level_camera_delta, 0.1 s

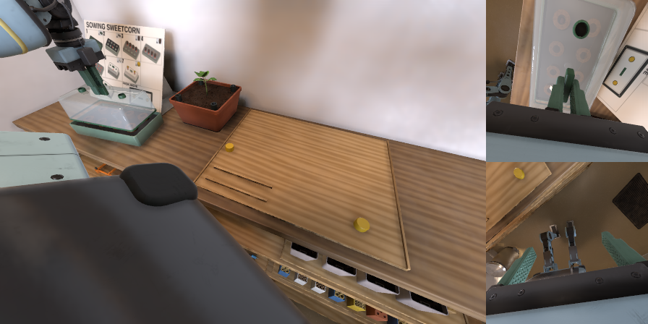R 238 136 -38, 0 100 0, 70 0 -72, 110. L -452 254 542, 0 100 0, 27 0 96, 11. Base. Head 46 48. Camera 407, 0 74 67, 100 0 0

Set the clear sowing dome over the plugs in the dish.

R500500500 L501506500500500500489
